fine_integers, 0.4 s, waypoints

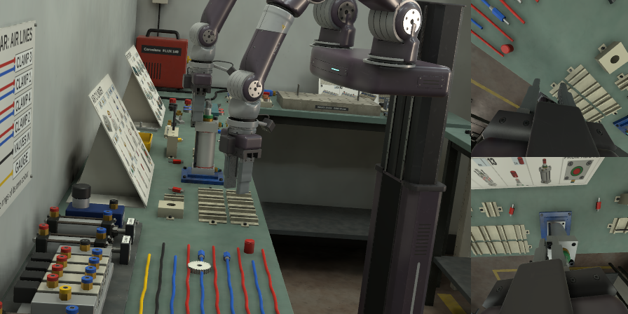R 473 -99 183, 0 0 -100, -6 -100 0, 13. L 473 339 110, 0 0 -100, 34 -94 0, 39. Base. Camera 931 1868 543, -27 -93 -22, -96 26 9
47342,-9850,18279,31402,-895,22,1259,47309,33950,11041,30904,5421,-16,3866,0,0,0

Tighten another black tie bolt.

47336,-10005,18295,31382,-1351,-7,15,47292,33906,11069,30915,5423,-10,3866,6,-1,-2
